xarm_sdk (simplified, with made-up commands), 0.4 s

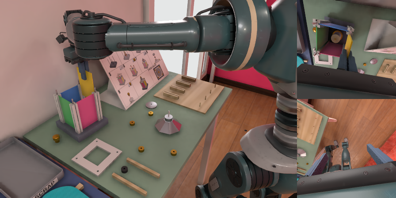R 357 -215 383, 0 0 -100, 0 -100 0, 110. L 342 618 205, 0 0 -100, 68 -74 0, 2. Base. Camera -458 493 614, 82 -12 -55, -15 -99 0
right.set_servo_cartesian([357.1, -214.6, 383.1, -180.0, 0.0, 0.0])
right.set_gripper_position(850)
left.set_servo_cartesian([342.4, 618.4, 204.5, 179.9, 0.0, 42.5])
left.set_gripper_position(17)
base.move(0.0, 0.0, 0.0)

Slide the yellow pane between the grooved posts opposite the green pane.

left.set_servo_cartesian([342.3, 618.5, 191.6, 179.9, 0.0, 42.5])
left.set_gripper_position(1)
base.move(0.0, 0.1, 0.0)
